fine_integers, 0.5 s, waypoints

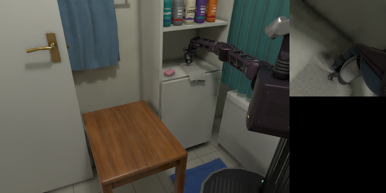R 516 -636 747, -5 7 -100, 57 -82 -8, 7, tips 12 16 104, 18 36 103, 3 37 105, -10 38 103, -23 39 92. Camera 239 829 1299, 34 -80 -49, -92 -38 -2
51641,-63597,74706,-29235,-9166,374,746,1234,1633,10449,1792,3592,10328,325,3686,10510,-1040,3841,10266,-2284,3932,9178

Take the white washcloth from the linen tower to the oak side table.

51131,-62942,76910,-29291,-9157,394,0,1331,3320,10146,1665,3217,10167,396,3450,10332,-1030,3795,10247,-2269,4007,9175
